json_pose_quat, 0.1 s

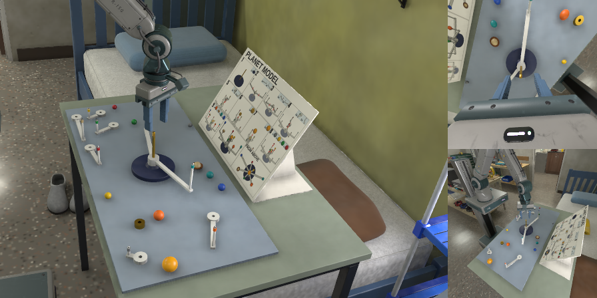R 569 -22 177, 0 0 -100, -79 -61 0, 50. Base. Camera 327 -1138 865, 31 77 -56, 95 -31 9
{"arm": {"position": [0.569, -0.022, 0.177], "rotation": [0.002, -0.897, 0.442, -0.001], "gripper": 0.050}, "base": [0.000, 0.000, 0.000]}

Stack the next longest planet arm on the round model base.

{"arm": {"position": [0.544, 0.021, 0.178], "rotation": [0.000, -0.965, 0.263, 0.003]}}
